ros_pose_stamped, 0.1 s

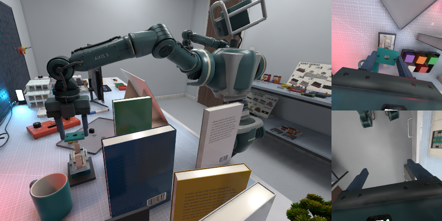R 416 15 289, 0 0 -100, 0 100 0, 110. L -46 778 149, 0 0 -100, -14 -99 0, 56. Base. Camera -589 766 432, 79 -48 -38, -50 -86 5
right_pose: {position: {x: 0.4163, y: 0.0153, z: 0.2891}, orientation: {x: 0.000, y: -1.000, z: 0.000, w: 0.000}}
right_gripper: {position: 0.1100}
left_pose: {position: {x: -0.0464, y: 0.7785, z: 0.1488}, orientation: {x: 0.997, y: -0.071, z: 0.002, w: 0.001}}
left_gripper: {position: 0.0557}
base: {forward: 0.0000, left: 0.0000, turn_left: 0.000}

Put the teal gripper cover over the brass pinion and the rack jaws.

right_pose: {position: {x: 0.4164, y: 0.0153, z: 0.2891}, orientation: {x: 0.000, y: -1.000, z: 0.000, w: 0.000}}
left_pose: {position: {x: -0.0566, y: 0.7810, z: 0.1230}, orientation: {x: 1.000, y: -0.010, z: 0.001, w: 0.000}}
left_gripper: {position: 0.0458}
base: {forward: -0.0001, left: -0.0001, turn_left: 0.000}
